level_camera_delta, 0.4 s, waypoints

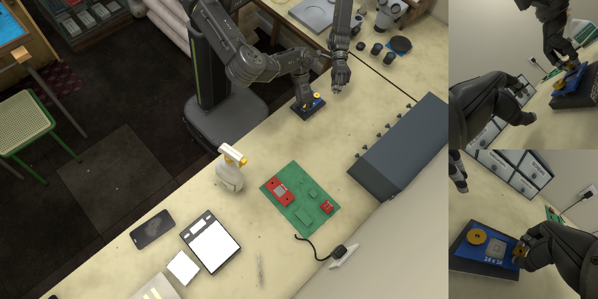R 308 1036 683, 0 100 0, 37 0 -93, 17, tips 14 23 104, 20 54 105, 4 52 105, -9 36 47, -18 35 43. L 439 1025 751, -5 71 -70, 5 71 71, 38, tips 13 -14 105, 20 -65 105, 5 -64 105, -8 -34 55, -18 -33 50. Base. Camera 1903, 0 90 43, 100 0 0

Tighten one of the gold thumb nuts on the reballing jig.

R502501501500499500501t500499500i500501500m499501500r500500500l501499501 L500500500500500500501t501500500i499500500r500500500l500500499 B500500500
